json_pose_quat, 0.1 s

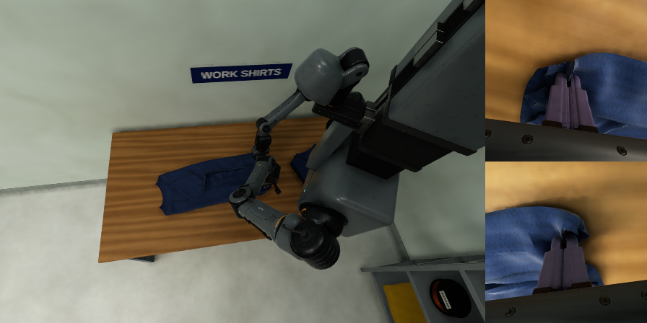R 311 -263 28, 0 0 -100, -79 -62 0, 5. L 202 -110 25, 0 1 -100, 78 63 1, 3. Base. Camera 230 407 1271, 11 -43 -89, -91 -40 8
{"right": {"position": [0.311, -0.263, 0.028], "rotation": [0.001, -0.899, 0.437, -0.001], "gripper": 0.005}, "left": {"position": [0.202, -0.110, 0.025], "rotation": [0.000, 0.433, 0.902, 0.004], "gripper": 0.003}, "base": [0.000, 0.000, 0.000]}

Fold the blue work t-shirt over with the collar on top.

{"right": {"position": [0.315, -0.260, 0.038], "rotation": [0.000, -0.899, 0.437, 0.000], "gripper": 0.006}, "left": {"position": [0.206, -0.106, 0.036], "rotation": [0.000, 0.432, 0.902, 0.005], "gripper": 0.000}}
